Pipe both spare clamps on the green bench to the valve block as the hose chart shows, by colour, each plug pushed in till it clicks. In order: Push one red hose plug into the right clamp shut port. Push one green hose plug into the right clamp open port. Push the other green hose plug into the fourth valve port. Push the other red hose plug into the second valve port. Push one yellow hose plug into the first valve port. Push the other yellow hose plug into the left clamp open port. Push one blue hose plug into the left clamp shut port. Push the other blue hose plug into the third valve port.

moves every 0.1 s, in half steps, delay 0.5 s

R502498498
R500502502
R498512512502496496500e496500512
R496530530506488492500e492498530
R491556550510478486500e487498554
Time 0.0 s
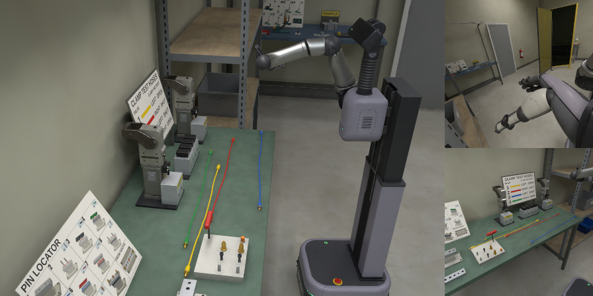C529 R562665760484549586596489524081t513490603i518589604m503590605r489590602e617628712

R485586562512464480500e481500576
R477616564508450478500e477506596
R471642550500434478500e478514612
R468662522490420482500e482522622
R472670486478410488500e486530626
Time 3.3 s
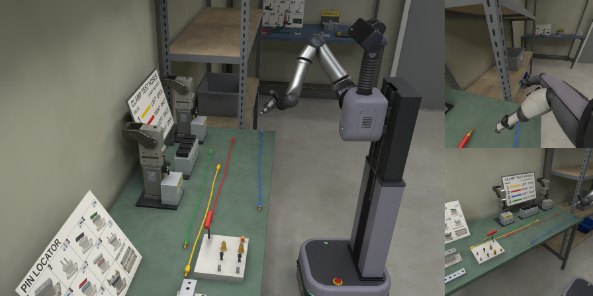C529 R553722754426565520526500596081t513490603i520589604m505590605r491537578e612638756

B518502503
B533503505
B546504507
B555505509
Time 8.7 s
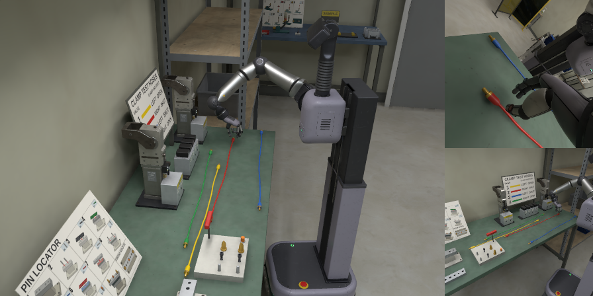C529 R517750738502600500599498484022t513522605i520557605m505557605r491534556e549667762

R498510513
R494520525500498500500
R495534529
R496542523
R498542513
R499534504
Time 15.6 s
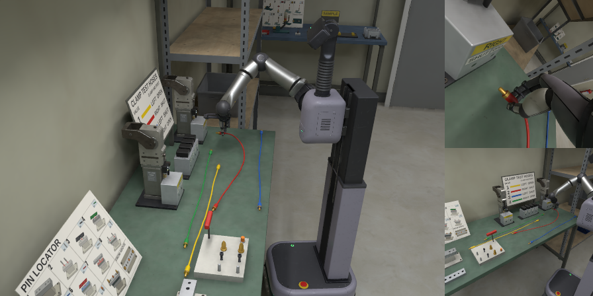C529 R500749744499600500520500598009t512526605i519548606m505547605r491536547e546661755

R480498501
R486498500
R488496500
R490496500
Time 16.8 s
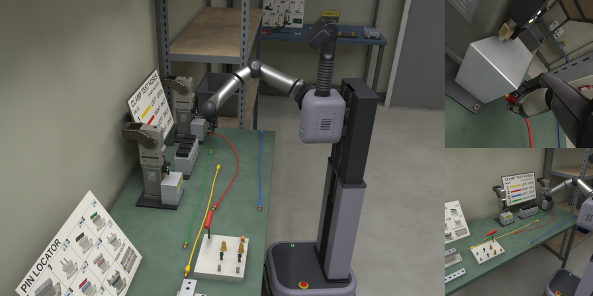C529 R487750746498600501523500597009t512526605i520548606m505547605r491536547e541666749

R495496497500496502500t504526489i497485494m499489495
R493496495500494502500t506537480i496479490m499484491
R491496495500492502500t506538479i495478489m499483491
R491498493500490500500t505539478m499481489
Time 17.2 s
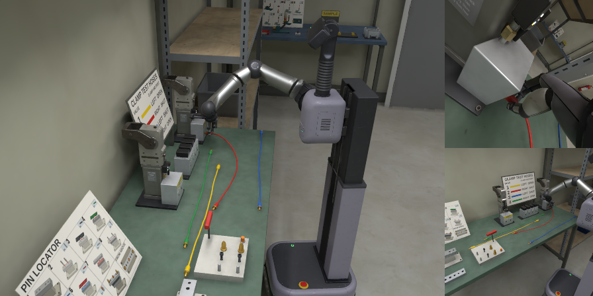C529 R487750746498600501523500597009t513526605i520548606m505547605r491536547e541667749

R491498495
hold
hold
hold
hold
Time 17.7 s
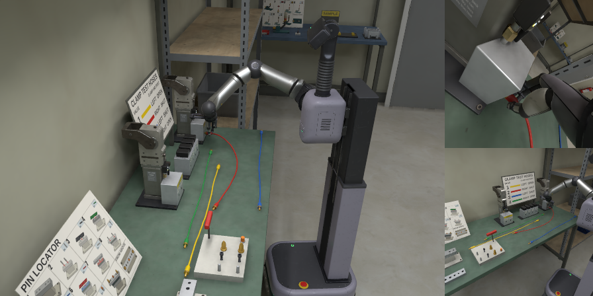C529 R486750746498600501520500598008t513527604i520548606m504547605r491536547e541667749

hold
R489496496
R485496494
R481496493
R477496494
R474496492
R470496493
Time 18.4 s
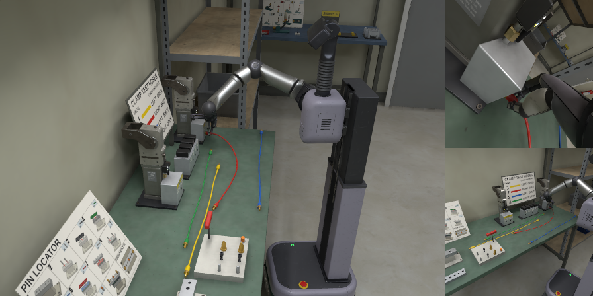C529 R486750746498600501518500598008t513527604i521549606m505547605r491536547e541667749

R474498490
R472496491
R472496491
hold
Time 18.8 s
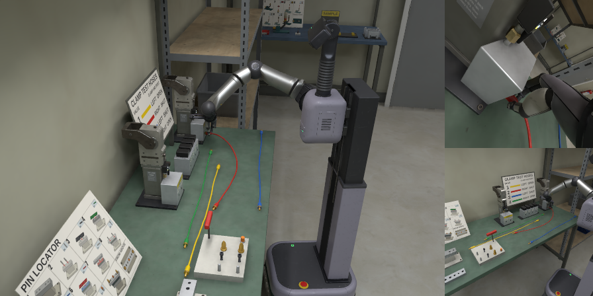C529 R485750746498600501518500598008t513527604i521549606m505547605r491536547e540667748

hold
R474496490
hold
hold
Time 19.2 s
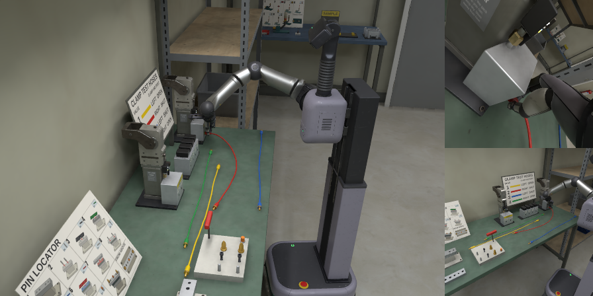C529 R484750746499600501519499598008t512528604i520549606m505548606r491536547e539668747

R487496494
R500498498
R506498499
R510498500
hold
R508498499
hold
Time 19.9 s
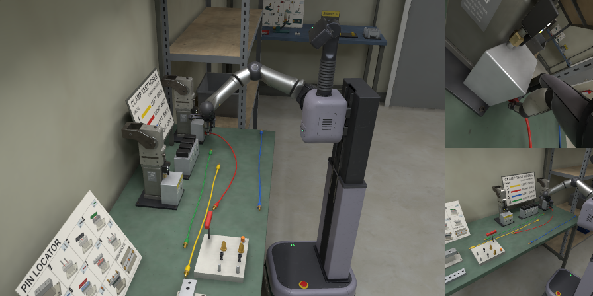C529 R484750746499600501519499598008t511528604i520549606m505548606r491536547e539668747

hold
hold
Rt504538479i495479491m498480488
Rt503530486i496483493m499487492r500500501
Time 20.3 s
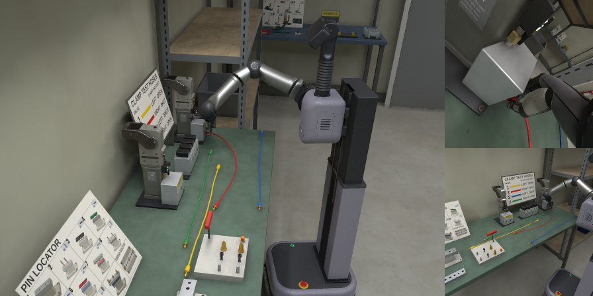C529 R485750746498600500518500598008t513527604i521549606m506547606r491536547e541666749

R506498499t500510496i498497497m499500497r500499504
Rt499496500i499507499m499509499r500498508
Rt497494500i497509499m497510500
Rt497494500i499508499m498510500
Rt498495500i499504500m499504501
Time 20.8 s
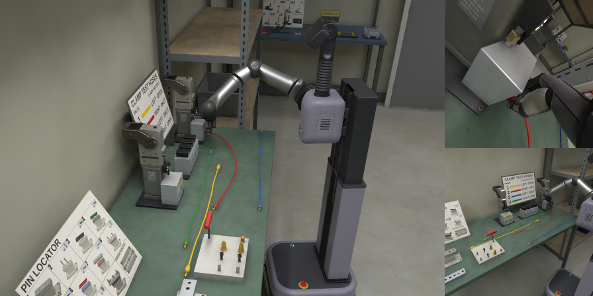C529 R485750746498600500517500598008t514527604i521549606m506547606r491536547e541666749

Rt499499500i500501500
R502494498
R504482497t500501500i500499500m501499500
R508464497501500504500
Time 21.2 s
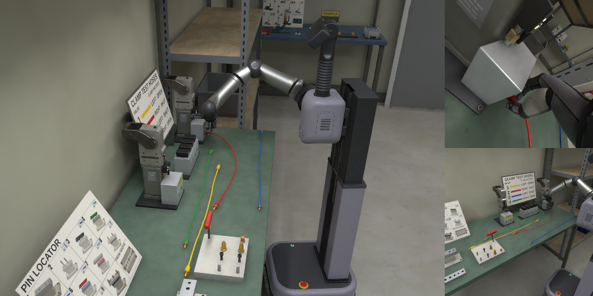C529 R486750746498600500518500598020t513523604i520555605m506555605r491534554e541666749

R515444495502500514500
R527430493505502528500
R535430494510502545500
R541438493512504559500
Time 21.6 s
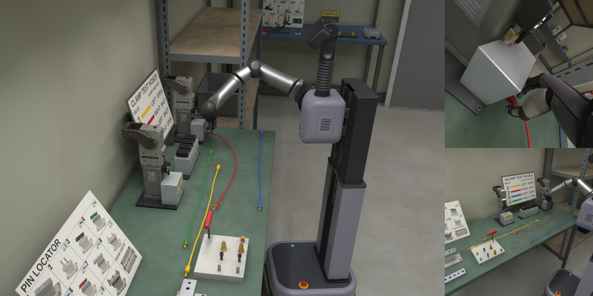C529 R486750746498600500518500598024t512521604i520558605m505558605r491534555e541666750

R541448491514502569500
R541454489515502573500
R541456489513502573500
R541456489512504571500
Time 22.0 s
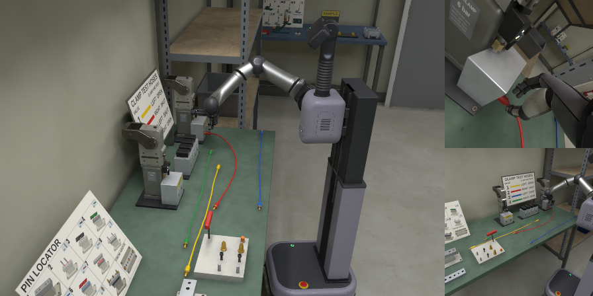C529 R488740746486599503518500598023t512521604i520557605m506558605r491534555e547658753

R537458490511504561500
R531462491508502549500
R519472493506502534500
hold
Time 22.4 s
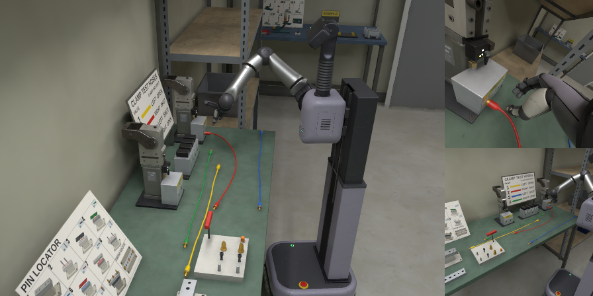C529 R493733746454588510519499598023t512521604i520557605m506557605r491534555e555651757

hold
R502498498502500502500
hold
hold
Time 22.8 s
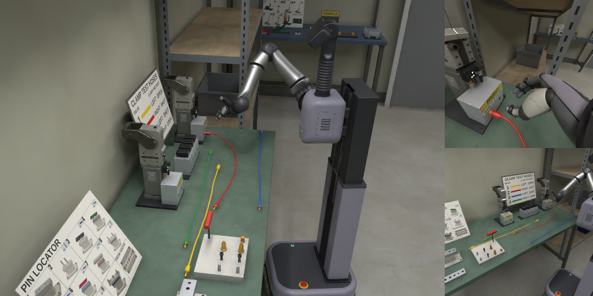C529 R498725744427567515521500598023t512521604i520557605m506557605r491534555e558647757

hold
hold
R505506471497512494500
R512512441496524487500
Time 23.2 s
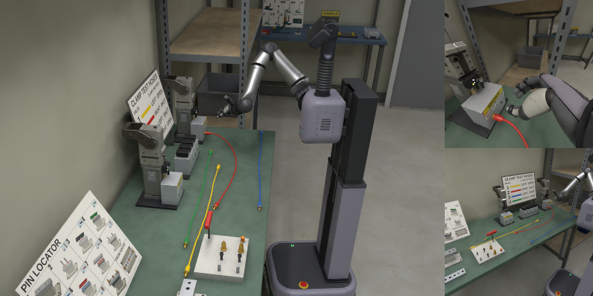C529 R498725744425564516521500598023t512521604i520557605m506557605r491534555e558647756

R515520410490540479500
R514526394487554472500
R512530392480564467500
R511530401476568466500
R507530413472570466500
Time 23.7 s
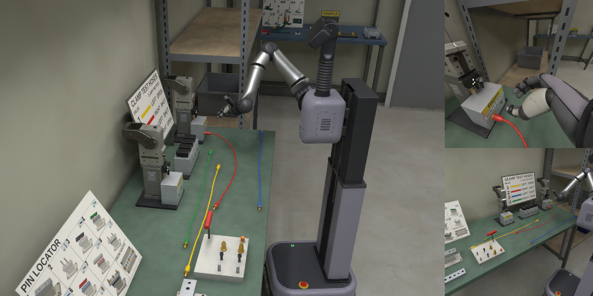C529 R499725743426565518524500597023t512521604i520557605m506557605r491534555e555647753

R505528424468570469500
R501528433465570474500
R496528442464570478500
R493528448462570482500
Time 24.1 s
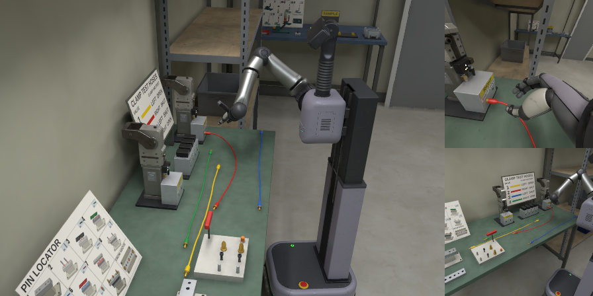C529 R501730726447578533555502584023t512521604i520557605m506557605r491534555e544653740

R490528455461570484500
R487530460459570489500
R486532464458570493500
R480538469457570497500
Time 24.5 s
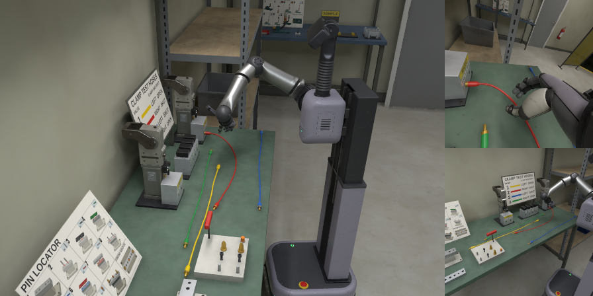C529 R502735716471589534580503560023t512521604i520557605m506557605r491534555e538661734

R473542474460568501500
R466548481470552503500
R462548490480534503500
R470536493
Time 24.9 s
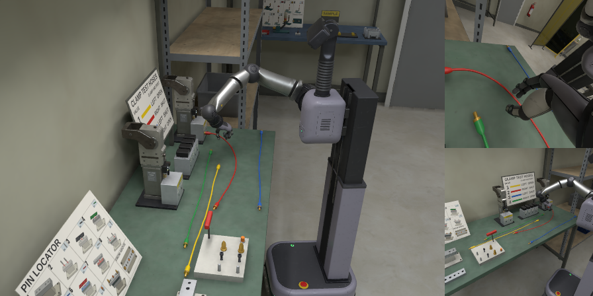C529 R501740709490597521597505525023t512521604i520557605m506557605r491534555e535670735

hold
R495508497
hold
hold
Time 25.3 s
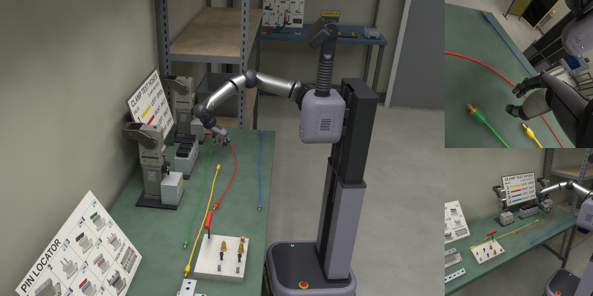C529 R497747705495600504599506490023t512521604i520557605m506557605r491534555e534678738

hold
R486504515503500508500
R472510527509498515500
R465522534512496520500
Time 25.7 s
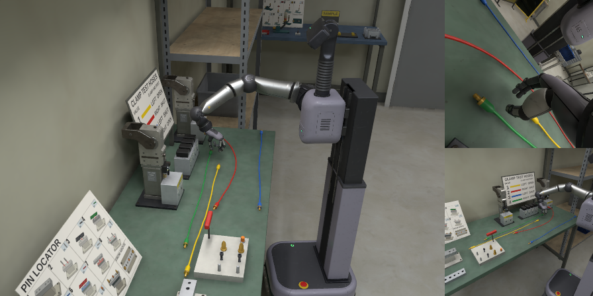C529 R494751704494600501599506485023t512521604i520557605m506557605r491534555e533680737

R471534529514494522500
R481540520
R492538510
R496528503
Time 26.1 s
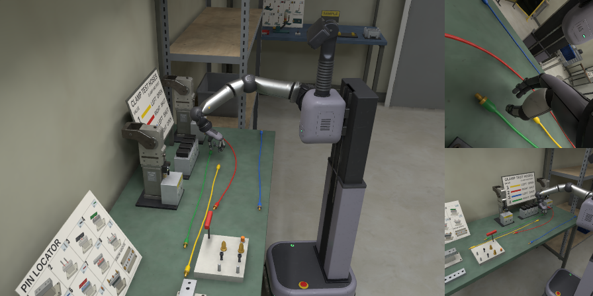C529 R492751706491600503598509485023t512521604i520557605m506557605r491534555e533680737

hold
R502504500500500502500
hold
hold
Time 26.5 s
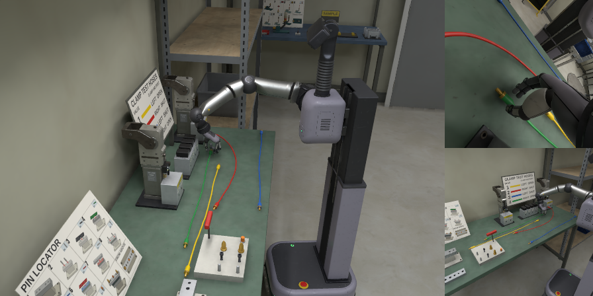C529 R488757710482598508598519488023t512521604i520557605m506557605r491534555e533682736

Rm499501501
Rt500504500i500497501m500497501
Rm500496500
Rt500505500i500496500m500496500
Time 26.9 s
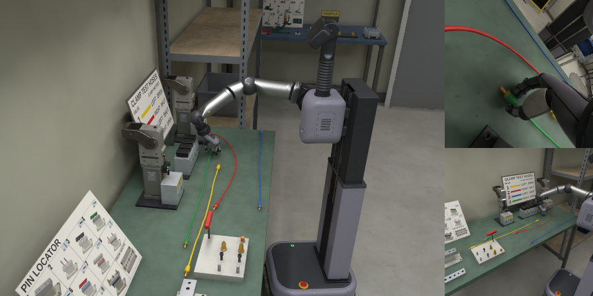C529 R488759710481598508597520488023t512521604i520557605m506556605r491534555e533683736

Rt500504500i500494500m500495500
Rt500504500i500494500m500496500
R500502498t500499500i501500500m500495500
Rt501505499i500499499m500499499
Rt502514496i499495498m500496498r500500498
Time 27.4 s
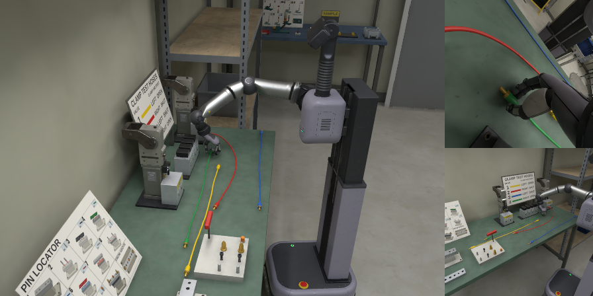C529 R488759710481598508597520488017t512524604i520554606m505553605r491534555e533683737

Rt503522492i498491497m499494496
Rt502521492i498490497m499492496r500500497
Rt502521492i498489496m499490496
Rr500500498
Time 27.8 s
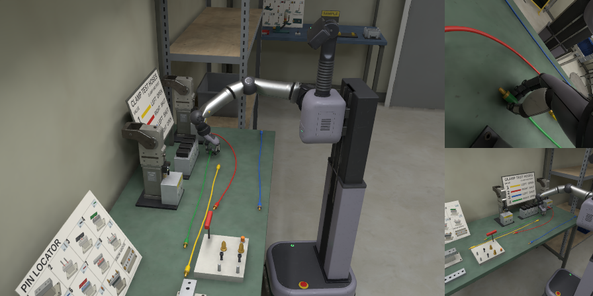C529 R488759710481598508597520488013t512525605i520551605m505549605r491534555e533683736

Rm500491496r500500498
Rr500500498
hold
Rr500501498
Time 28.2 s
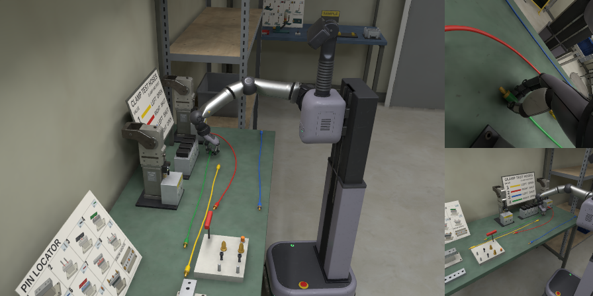C529 R487759710481598508597520488010t512528604i519550605m505550605r491534553e533683736

hold
R506500499
R520492499r500501498
R542484499
R577478501
R606476504
R631480508
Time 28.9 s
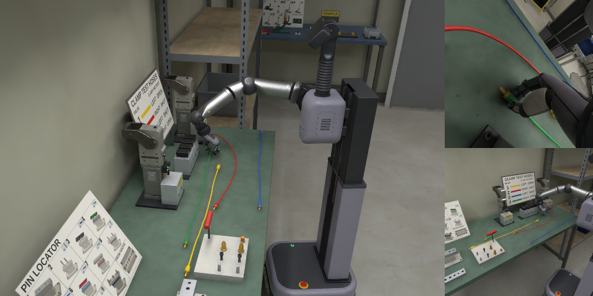C529 R487759710481598508597520488010t512528604i519550605m505549605r491535549e533683737

R642482512
R647484519500494498500
R643482526500486498500
R625482533499474494500
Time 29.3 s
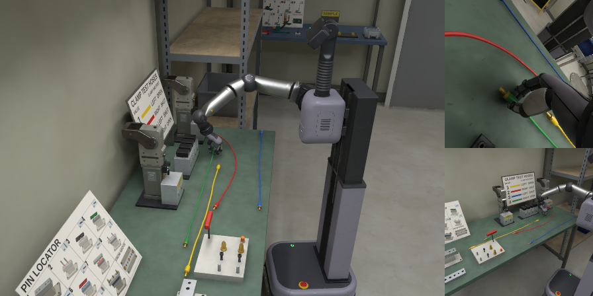C529 R497757711481598508597520488010t512528604i519550605m505549605r491536547e536677744

R601482535499462492500e548490557
R574484538499454492500
R550484540499450492500
R531484541499448492500
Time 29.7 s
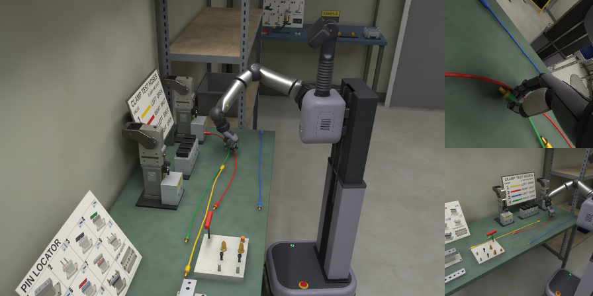C529 R516754713480598508597520490010t512528604i519550605m505549605r491536547e545669757

R519484541501448492500
R507484541501448492500
R499486543503450491500
R489486544503448493500
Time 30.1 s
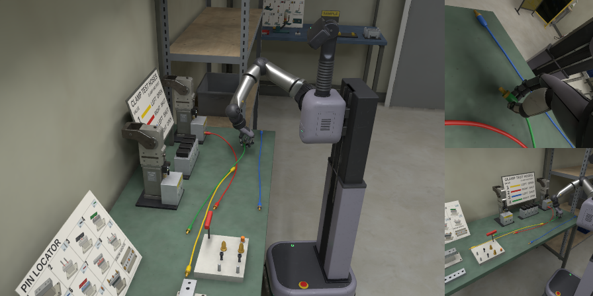C529 R532752720482598503598517513010t512528604i519550605m505549605r491536547e552668766

R483486545503448493500
R476484547503448493500
R472486547503450493500
R466486549505450493500
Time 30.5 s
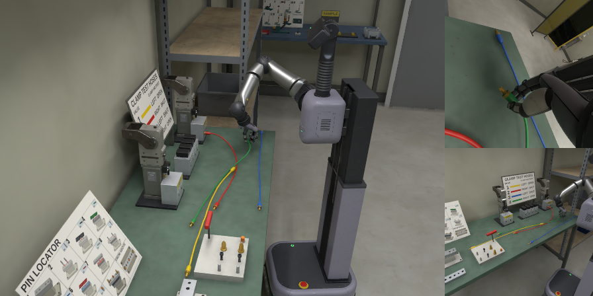C529 R534750726486599498592514536010t512528604i519550605m505549605r491536547e555667768

R460486550505448495500
R454488551505448495500
R450490551505448495500
R446492552505448495500
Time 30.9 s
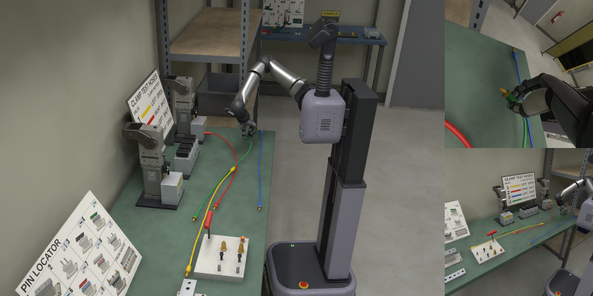C529 R531748733490599496579510561010t512528604i519550605m505549605r491536547e557666770

R442494553505448495500
R440498553507448495500
R442504551508450497500
R449510545506458497500
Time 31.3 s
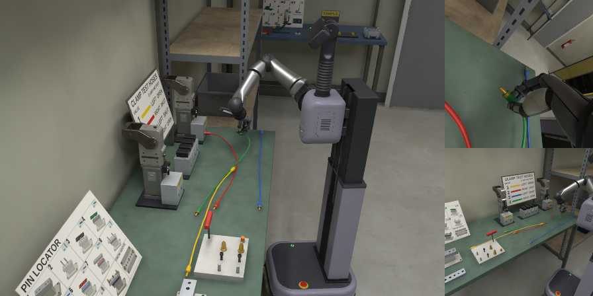C529 R525746741495600496559506581010t512528604i519550605m505549605r491536547e558665770

R459514535506466499500
R475512521504478499500
R488506510
hold
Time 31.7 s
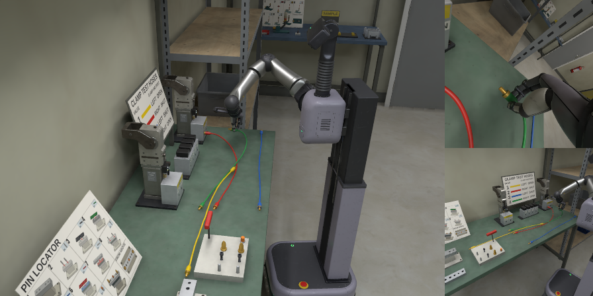C529 R515745751499600498531502595010t512528604i519550605m505549605r491536547e558665771

hold
hold
hold
R484502499500500502500
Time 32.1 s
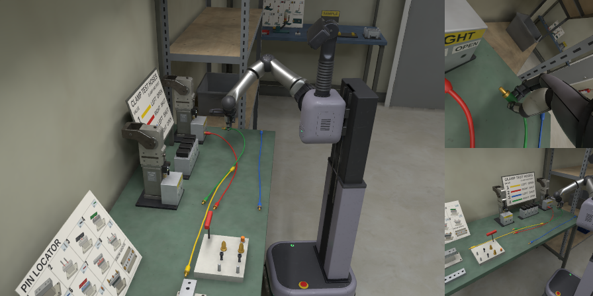C529 R510747755500600500517500599010t512528604i519550605m505549605r491536547e558666771

R464506500501502504500
R441508502501506508500
R430510504502508510500
R432506506
R440504506
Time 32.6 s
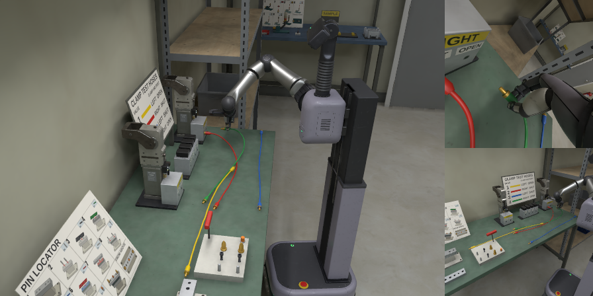C529 R509748756500600500516500599010t512528604i519550605m505549605r491536547e558666770

R454500504
R466498502
R474496502
R482498501
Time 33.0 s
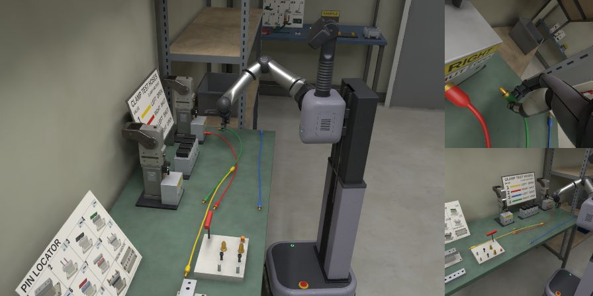C529 R500749757496600501519500598010t512528604i519550605m505549605r491536547e552667766

R486498500
R488498500500500502500
R490498500
R490498500
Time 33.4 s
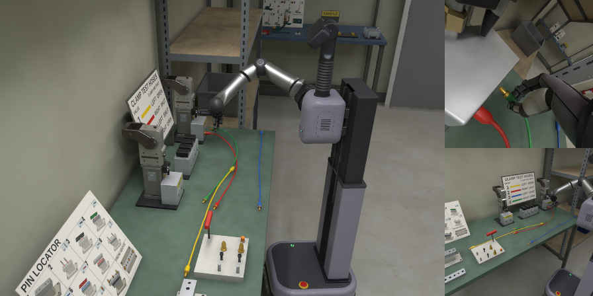C529 R493750757495600501520500598010t512528604i519550605m505549605r491536547e549669762

R490498500
R490498500
hold
hold
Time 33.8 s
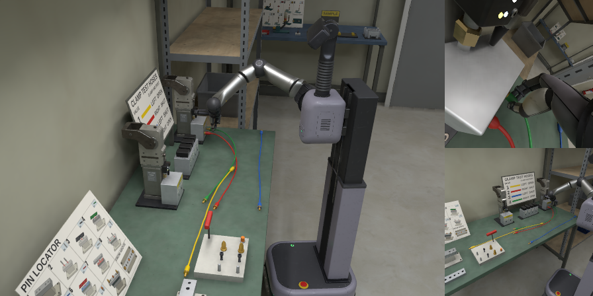C529 R490750758495600501520500598010t512528604i519550605m505549605r491536547e548669761

hold
hold
R493498497500498500500t504530485i498485494m499486493
R491498497500496500500t505536480i497482492m499483491
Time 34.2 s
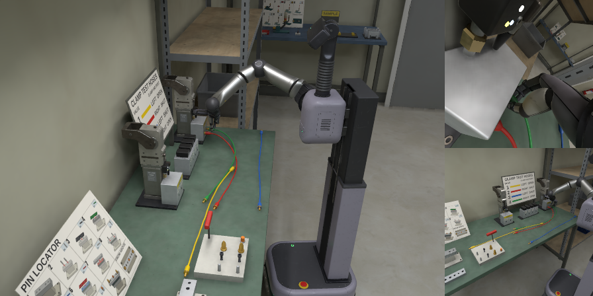C529 R489750758495600501520500598010t512528604i519550605m505549605r491536547e547670761

R489498496500494500500t506537479i497480491m499482490r500501500
R489498496
Ri501479490
hold
R493500497500498502500i496479490
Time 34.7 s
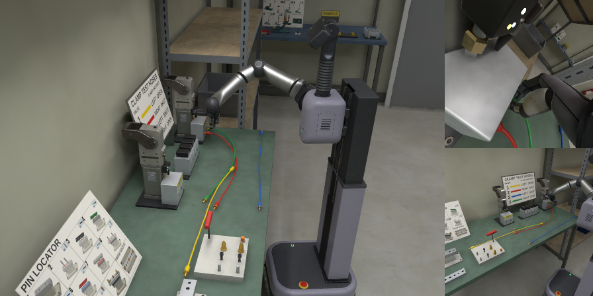C529 R488750758495600501519500598009t510529604i515550605m504549605r491536547e547670760

R493500495
hold
hold
R493498495
